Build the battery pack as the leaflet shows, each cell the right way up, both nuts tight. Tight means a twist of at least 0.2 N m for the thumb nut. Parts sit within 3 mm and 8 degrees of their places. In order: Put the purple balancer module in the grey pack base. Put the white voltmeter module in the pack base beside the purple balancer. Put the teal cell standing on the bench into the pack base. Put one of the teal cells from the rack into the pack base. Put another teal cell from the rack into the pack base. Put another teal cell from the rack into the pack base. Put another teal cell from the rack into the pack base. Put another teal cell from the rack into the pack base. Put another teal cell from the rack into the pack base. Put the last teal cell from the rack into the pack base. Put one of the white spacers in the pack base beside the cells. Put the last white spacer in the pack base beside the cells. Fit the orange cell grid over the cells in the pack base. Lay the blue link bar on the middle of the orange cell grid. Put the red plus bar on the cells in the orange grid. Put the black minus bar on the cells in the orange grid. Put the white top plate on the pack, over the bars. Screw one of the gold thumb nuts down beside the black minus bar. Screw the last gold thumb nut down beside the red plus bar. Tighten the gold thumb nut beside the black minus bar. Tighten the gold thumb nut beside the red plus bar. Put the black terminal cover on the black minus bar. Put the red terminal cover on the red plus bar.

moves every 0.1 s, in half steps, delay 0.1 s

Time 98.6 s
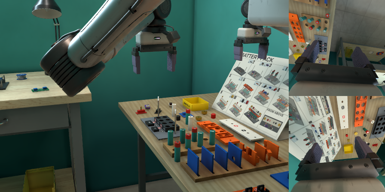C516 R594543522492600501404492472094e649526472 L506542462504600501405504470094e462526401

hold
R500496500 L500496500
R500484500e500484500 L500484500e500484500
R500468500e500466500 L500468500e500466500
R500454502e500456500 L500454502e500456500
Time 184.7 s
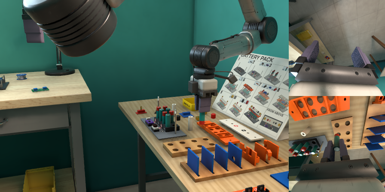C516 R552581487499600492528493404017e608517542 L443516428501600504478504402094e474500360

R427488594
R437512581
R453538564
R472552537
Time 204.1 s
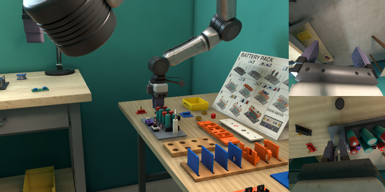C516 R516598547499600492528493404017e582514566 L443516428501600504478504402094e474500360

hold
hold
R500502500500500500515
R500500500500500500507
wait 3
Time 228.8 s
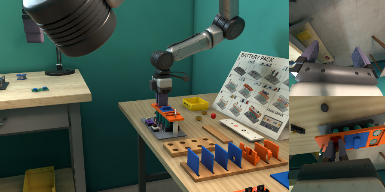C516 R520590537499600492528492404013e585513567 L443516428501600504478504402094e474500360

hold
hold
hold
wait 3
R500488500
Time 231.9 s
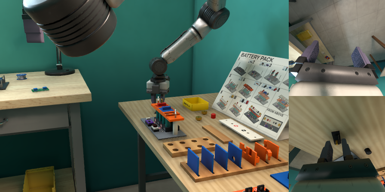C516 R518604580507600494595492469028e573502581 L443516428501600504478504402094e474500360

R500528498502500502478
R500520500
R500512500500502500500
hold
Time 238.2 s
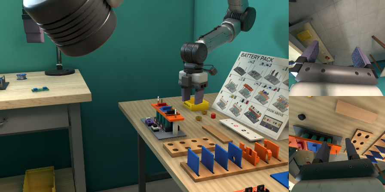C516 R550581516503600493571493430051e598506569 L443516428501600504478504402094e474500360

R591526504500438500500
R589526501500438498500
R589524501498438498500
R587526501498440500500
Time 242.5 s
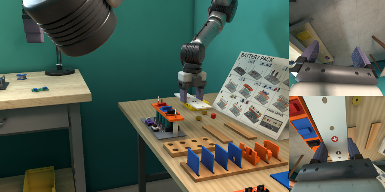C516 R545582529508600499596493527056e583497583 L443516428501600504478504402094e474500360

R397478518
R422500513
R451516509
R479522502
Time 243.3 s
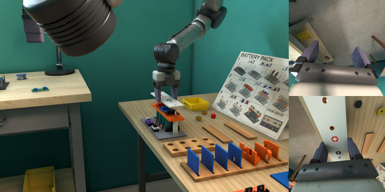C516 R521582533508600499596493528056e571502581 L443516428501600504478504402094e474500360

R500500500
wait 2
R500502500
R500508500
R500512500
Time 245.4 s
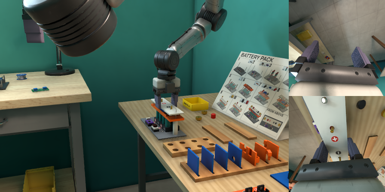C516 R521589533508600499596493528056e570505579 L443516428501600504478504402094e474500360

hold
hold
hold
hold
R500488500
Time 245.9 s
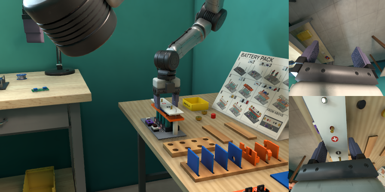C516 R521589533508600499596493528063e570505579 L443516428501600504478504402094e474500360

R500476500
R507464504500496500500
R520460510500492500478
R544474525500482500500
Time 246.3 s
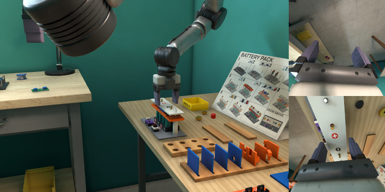C516 R522584533508600499595493529063e571502581 L443516428501600504478504402094e474500360

R564492537500474500500
R579512544500468498500
R584528547500466500500
R586538548500466500500
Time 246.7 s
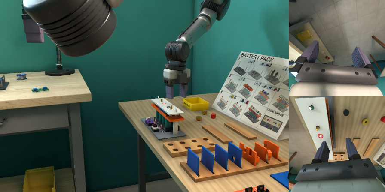C516 R531581539508600500590493542049e577492588 L443516428501600504478504403094e474500360

R584540549500466500500
R572548547500468500500
R560556538500474500500
R542556525500482500500
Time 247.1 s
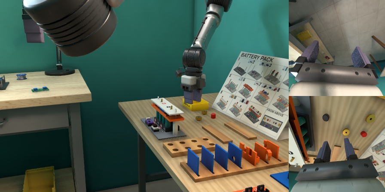C516 R549591551508600502575493566041e582485591 L443516428501600504478504403094e474500360

R522546512500492500500
R507532505
R502522500
R502514500
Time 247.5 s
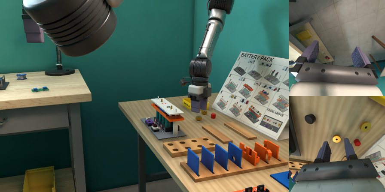C516 R555600555507600503569493572041e583489588 L443516428501600504478504402094e474500360

R500508500
hold
hold
hold
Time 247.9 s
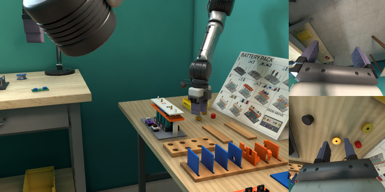C516 R555603555508600503570493571041e583490588 L443516428501600504478504402094e474500360

R500512500
R500522502
R498526500500498500500
R498524500500498500474
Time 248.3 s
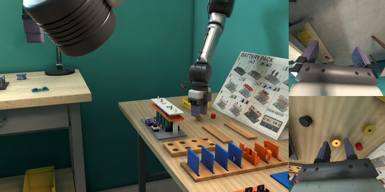C516 R555606555508600503569493572041e583492587 L443516428501600504478504402094e474500360

R500518498500500500500
R500510500
R500504500
R500502500
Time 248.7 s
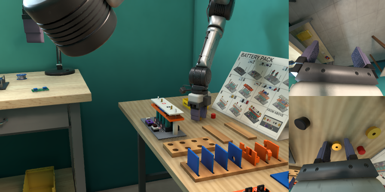C516 R555609555508600503569493572036e582495585 L443516428501600504478504402094e474500360

hold
hold
hold
hold
R500486500
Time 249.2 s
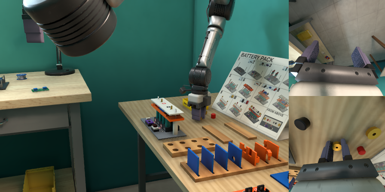C516 R555609555507600503569493572025e582495585 L443516428501600504478504402094e474500360

R498468498500498500500
R487446485500490500500
R472432464500482500500
R457430441500470500500
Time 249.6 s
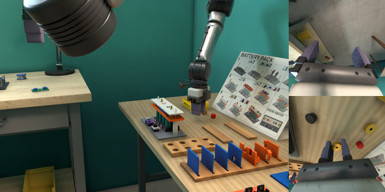C516 R553601552507600503566493575025e582491587 L443516428501600504478504403094e474500360

R450434423500462500500
R443438415500458500500
R442442413500456500500
R440446413500454500500
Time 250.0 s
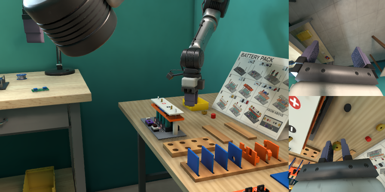C516 R540587536506600505543493590025e577492588 L443516428501600504478504402094e474500360

R438450412500454500500
R441456417500456498500
R450468425500460498500
R462490444500470500500
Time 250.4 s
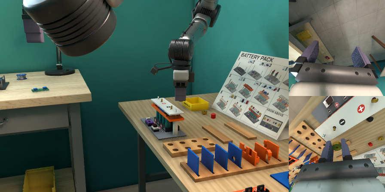C516 R526577517504600507511492599025e566501582 L443516428501600504478504402094e474500360

R477510463498480500500
R489520482498490500500
R497520495
R500514500
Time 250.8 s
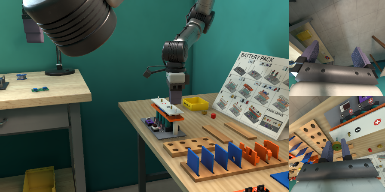C516 R521579510503600507498493600025e558507577 L443516428501600504478504402094e474500360

R502510500
R500504498
hold
hold
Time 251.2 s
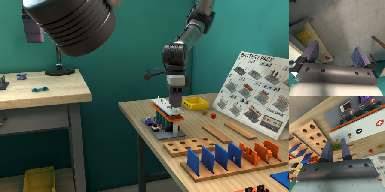C516 R521581510503600507498493600025e558508576 L443516428501600504478504402094e474500360

hold
R500504500
R500508500
R500512498
R500512498
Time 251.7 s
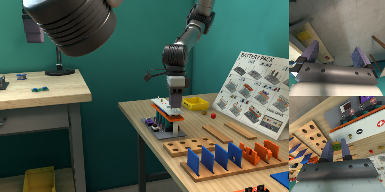C516 R521581510503600507498493600025e558508576 L443516428501600504478504402094e474500360

R500512500
R500512500
R500514500
R500514498
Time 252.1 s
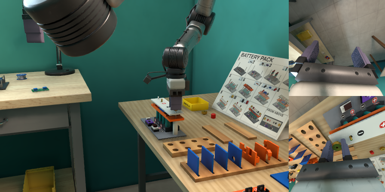C516 R521584510504600507498493600025e558509575 L443516428501600504478504402094e474500360

hold
R500500500
hold
hold
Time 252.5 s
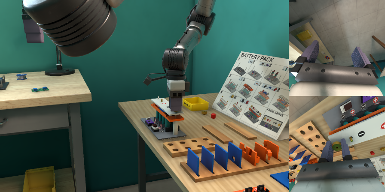C516 R521585510503600507498493600025e558509575 L443516428501600504478504402094e474500360

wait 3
R500500498500546500500
R498502500500592500500
R500502500500612500500
R500502498500614500500
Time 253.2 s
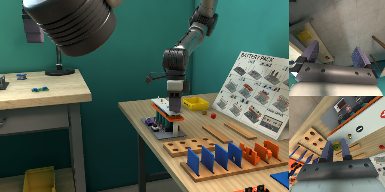C516 R523585511506600506530493595025e562510573 L443516428501600504478504403094e474500360

R500502498500616500500
R498502498500614500500
R498502498500614500500e559524459
R498502498500616500500
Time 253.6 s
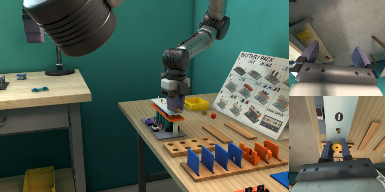C516 R528585511508600500591493542025e573514568 L443516428501600504478504403094e474500360

R500502498500616500500
R500502498500616500500
R501502496500614500500
R501502496500614500500
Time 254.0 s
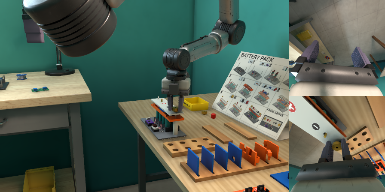C516 R531585508506600494591492460025e586519558 L443516428501600504478504402094e474500360

R500502498500614500500
R498502498500616500500
R498502498500614500500e551516396
R499502496500614502500
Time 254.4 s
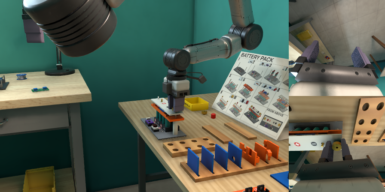C516 R531585504500600492532493405025e597523542 L443516428501600504478504402094e474500360

R498502498500614502500
R498502498500614500500
R498502498500616500500
R498502498500616500500
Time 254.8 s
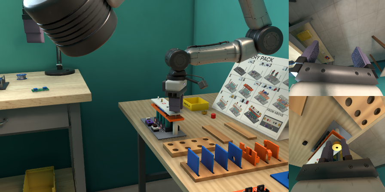C516 R527585501493600495451493413025e605525517 L443516428501600504478504402094e474500360

R498502498500614500500
R498502500500614500500e481488378
R500502500500614500500e484490417
R500502500500616500500e492496468
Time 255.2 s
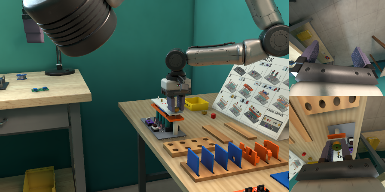C516 R523585501492600501406493468025e604523491 L443516428501600504478504402094e474500360

R500502500500616500500e496498487
R500502500500614500500e499500496
R500502500500612500500e501502504
R500502500500614500514e498500498
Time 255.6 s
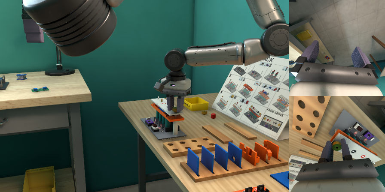C516 R520585505496600507419493558025e603522486 L443516428501600504478504402094e474500360

R500502500500614500508e498498498
R500502500500606500500e501500504
R500502498500566500500e503502507
R498500500500524500500
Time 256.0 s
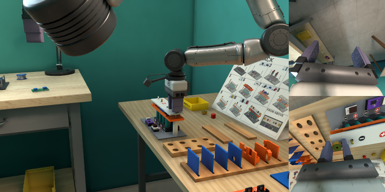C516 R521585509502600508479493597028e603522486 L443515428501600504478504402094e474500360

hold
R500500500
hold
hold
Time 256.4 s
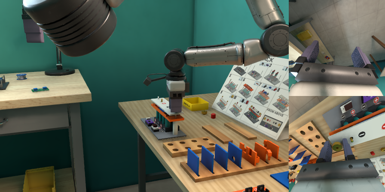C516 R521585510504600507498493600033e603523486 L443516428501600504478504402094e474500360

hold
R500500500500452500500e508502524
R500500500500404500500
R502500502500384500500
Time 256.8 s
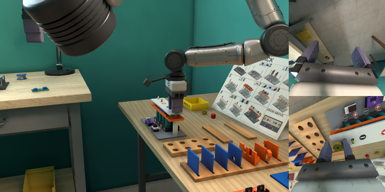C516 R521585509502600508485493599033e604523488 L443515428501600504478504402094e474500360

R502500502500382500500e512510627
R500500500500382502500
R500500500498382500500e489500630
R500498500498382500500
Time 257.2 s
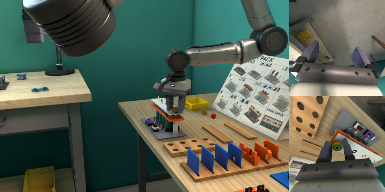C516 R520585504494600507410492543033e606525513 L443516428501600504478504402094e474500360

R500498502500384500500e466492622
R500500500500384500500
R500502500498382500500
R500500500498382500500
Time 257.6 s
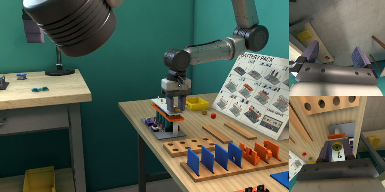C516 R524585501491600501409493459033e599523538 L443516428501600504478504402094e474500360

R500500500498384500500
R498500500498384500500e436480577
R498500500500384500500
R498498502500382500500
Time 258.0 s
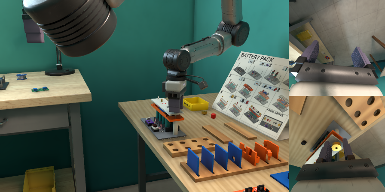C516 R528585500494600494463492408033e587519556 L443516428501600504478504402094e474500360

R500500500500382498500
R500500500500384498500
R500500500500382500500
R500500500498382500500
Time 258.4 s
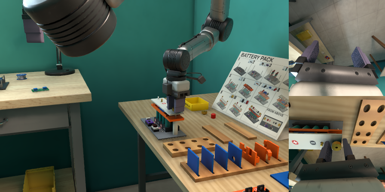C516 R531585505501600493556493417033e575515567 L443516428501600504478504402094e474500360

R500500500498382500500
R498498500500384500500
R498498498500384500500
R500500498500382500500e439478519
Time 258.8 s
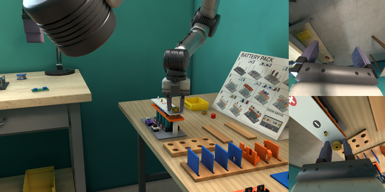C516 R530585509506600495598493479033e563511573 L443516428501600504478504402094e474500360

R500500500500382500486
R500500502500382498500
R500500500500398498500
R500500500500478500500
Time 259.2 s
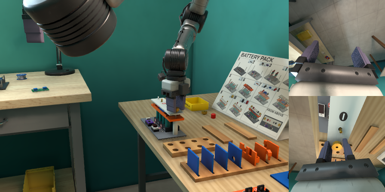C516 R526585511508600503573492568033e551506576 L443516428501600504478504402094e474500360

R500500500500566500500
R502500498500610500500
R501500496500620500500
R501500496500620502500
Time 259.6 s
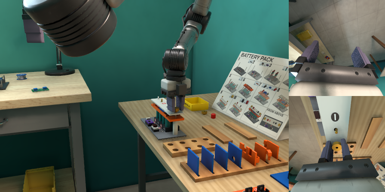C516 R528585511508600500595492531025e554508576 L443516428501600504478504402094e474500360

R501500496500622502492
R501500496498622500500
R501500496498620500500
R501500496500620502500
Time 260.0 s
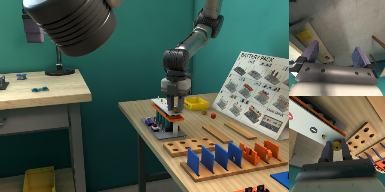C516 R531585507505600493584492447025e566512571 L443516428501600504478504402094e474500360

R499500496500620500500e553518468
R499500496498620500500
R498500498500620502500
R498500498500620502500
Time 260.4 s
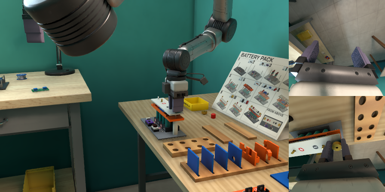C516 R530585503498600492514493401025e578516564 L443516428501600504478504403094e474500360

R498500498500622500500
R498500498500622500500
R498500498500622502500e557520426
R500500498500620502500
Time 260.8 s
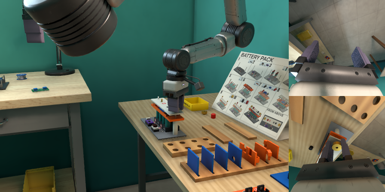C516 R526585500493600497433493426025e591520552 L443516428501600504478504402094e474500360

R500500498500620500500
R500500500500620500500
R500500500500622500500e541510386
R500500500500622500500
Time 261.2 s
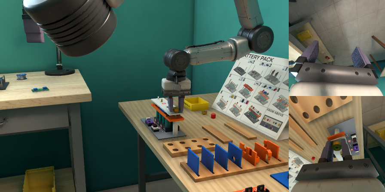C516 R522585502493600504400493503025e601524532 L443516428501600504478504402094e474500360

R500500498500620500500e523500374
R500500498500620500500
R502500498500622500514e500492367
R502500498500622500508
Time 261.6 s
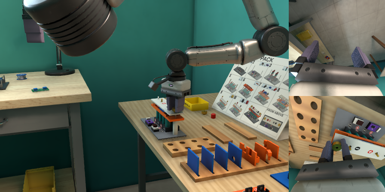C516 R520585507498600508438493578025e606524506 L443516428501600504478504402094e474500360

R502500498500612500500e482486393
R504502499500572500500
R504502503500530500500
R504500503
